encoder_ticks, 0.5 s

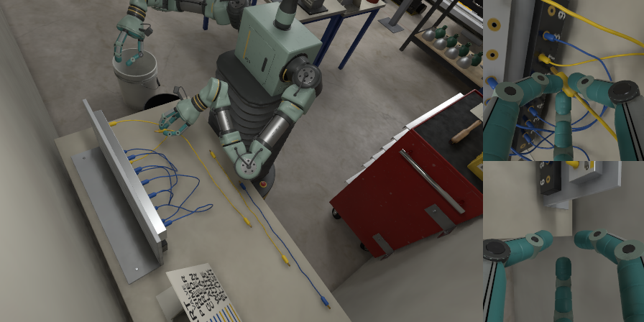R joints 63 56 -40 120 101 -88 100, 545 -216 293, 59 47 -66, 80 -45 40, 26, tips 0 -21 147, 18 11 146, -18 11 146. L joints 55 21 -62 132 70 -134 167, 510 38 173, 74 -16 -65, -55 -71 -45, 10, tips 0 14 146, 8 -4 144, -13 -8 147. Torso joints 362. Base. Camera 787 646 1018, -44 -35 -83, -81 55 20
2768,2689,1595,3414,3199,1050,3190,26,0,-21,147,18,11,146,-18,11,146,2673,2290,1340,3548,2839,526,3946,10,0,14,146,8,-4,144,-13,-8,147,362,0,0,2048

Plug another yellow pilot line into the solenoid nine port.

2769,2687,1594,3413,3199,1048,3191,27,0,-21,147,18,10,146,-18,10,147,2608,2086,1368,3227,2580,567,3896,0,0,8,144,5,-2,143,-6,-2,144,362,0,0,2048
